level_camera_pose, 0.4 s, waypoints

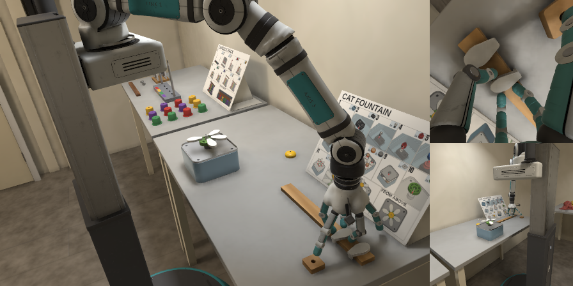R 248 656 700, 0 100 0, -37 0 93, 40, tips 0 -24 148, 112 -36 130, 17 23 148, -18 25 147, -86 -28 147. Base. Camera 686, -6 45 89, 99 14 0
R562664425500600500463500593040t500500500i500500500m500500500r500500500l500500500 B500500500

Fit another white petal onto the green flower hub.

R562664425500600500463500593032t500505501m498497501r502497501
